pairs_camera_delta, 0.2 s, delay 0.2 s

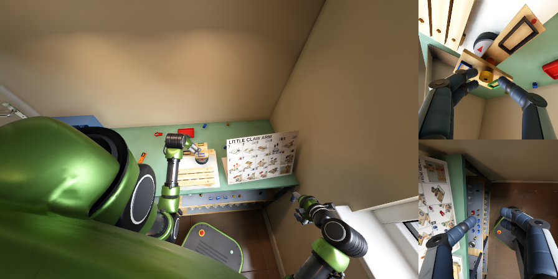R 385 300 618, 13 41 90, 21 88 -43, 41, tips 0 -30 145, 12 28 147, -12 29 147. L -82 50 854, 49 37 79, -55 -58 61, 34, tips 0 26 146, 12 -26 147, -12 -24 146. Base. Camera 1655, 0 -61 -79

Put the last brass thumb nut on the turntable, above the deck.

R: position x=+0 y=+0 z=+0 grip=+1 thumb thumb_x=+0 thumb_y=+1 thumb_z=+0 index index_x=+0 index_y=+0 index_z=+0 middle middle_x=+0 middle_y=+1 middle_z=+0 | L: position x=-34 y=-17 z=-13 rotation rx=-1.1 ry=-3.7 rz=-5.6 grip=+6 thumb thumb_x=+0 thumb_y=+3 thumb_z=+0 index index_x=+0 index_y=-1 index_z=+0 middle middle_x=+0 middle_y=-4 middle_z=+1
